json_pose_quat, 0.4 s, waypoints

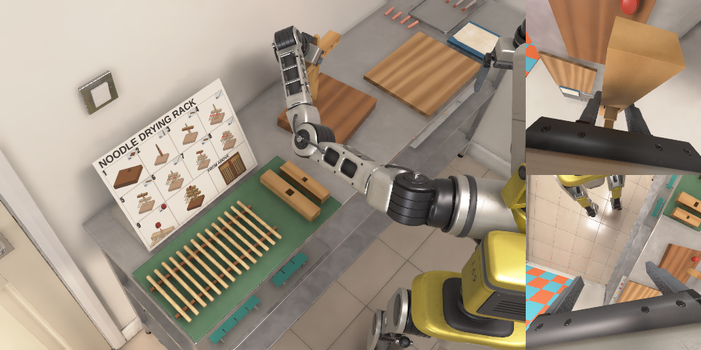R 340 29 445, 0 0 -100, 0 100 0, 110. L 620 479 231, 60 -30 -74, 44 90 -1, 40. Base. Camera -570 427 1253, 58 10 -81, 17 -99 0
{"right": {"position": [0.340, 0.029, 0.445], "rotation": [0.000, 0.000, -1.000, 0.000], "gripper": 0.110}, "left": {"position": [0.620, 0.479, 0.231], "rotation": [0.352, 0.207, 0.909, -0.083], "gripper": 0.040}, "base": [0.000, 0.000, 0.000]}

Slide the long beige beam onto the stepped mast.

{"left": {"position": [0.619, 0.478, 0.220], "rotation": [0.352, 0.208, 0.909, -0.083], "gripper": 0.029}}
